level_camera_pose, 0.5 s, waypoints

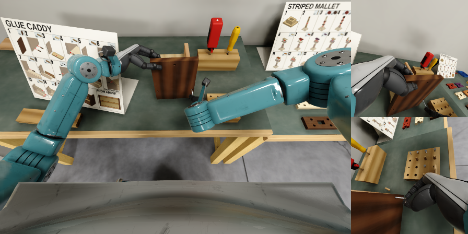R 71 504 357, -41 46 79, 76 65 2, 0, tips 15 38 123, 16 58 125, 6 44 67. L -57 371 401, 90 45 -2, 0 -4 -100, 11, tips 16 -33 124, 22 -59 125, 5 -60 124. Base. Head 0 62. Camera 1363, 0 88 47, 100 0 0
R518626339459546579576565502000t500500500i500500500m500500500 L486593350590545498500496400011t500500500i500500500m500500500 B500500500 E500500

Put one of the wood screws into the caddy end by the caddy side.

R518626341t500501500i500498499 L486593351589545498500495400000t506456474i497529485m500514493
